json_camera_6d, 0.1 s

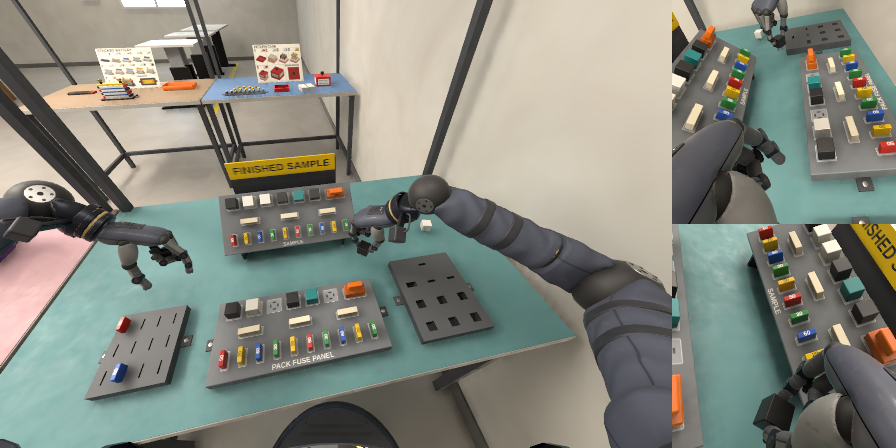R 74 55 580, 0 71 71, -86 -36 36, 13, tips 15 28 124, 16 66 125, 6 45 63, -10 42 56, -22 42 51. L -354 109 471, 20 90 38, -87 34 -35, 42, tips 15 -8 124, 15 -86 125, 6 -44 74, -10 -40 66, -22 -39 59. Base. Head 0 45. Camera 550, 0 -71 -71
{"right": {"position": [0.074, 0.055, 0.580], "rotation": [-0.513, 0.607, -0.607, -0.858, -0.362, 0.363], "gripper": 0.013, "thumb": [0.015, 0.028, 0.124], "index": [0.016, 0.066, 0.125], "middle": [0.006, 0.045, 0.063], "ring": [-0.010, 0.042, 0.056], "little": [-0.022, 0.042, 0.051]}, "left": {"position": [-0.354, 0.109, 0.471], "rotation": [0.441, 0.260, -0.859, -0.874, 0.341, -0.346], "gripper": 0.042, "thumb": [0.015, -0.008, 0.124], "index": [0.015, -0.086, 0.125], "middle": [0.006, -0.044, 0.074], "ring": [-0.010, -0.040, 0.066], "little": [-0.022, -0.039, 0.059]}, "base": [0.000, 0.000, 0.000], "head": [0.002, 0.786]}

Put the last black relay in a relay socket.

{"right": {"position": [0.055, 0.057, 0.568], "rotation": [-0.634, 0.546, -0.547, -0.773, -0.448, 0.449], "gripper": 0.000, "thumb": [0.016, 0.041, 0.121], "index": [0.017, 0.054, 0.122], "middle": [0.006, 0.045, 0.063], "ring": [-0.011, 0.042, 0.057], "little": [-0.022, 0.042, 0.051]}, "left": {"position": [-0.354, 0.109, 0.471], "rotation": [0.440, 0.260, -0.860, -0.875, 0.339, -0.345], "gripper": 0.041, "thumb": [0.015, -0.008, 0.124], "index": [0.015, -0.085, 0.125], "middle": [0.006, -0.043, 0.075], "ring": [-0.010, -0.040, 0.066], "little": [-0.021, -0.039, 0.059]}, "base": [0.000, 0.000, 0.000], "head": [0.001, 0.786]}
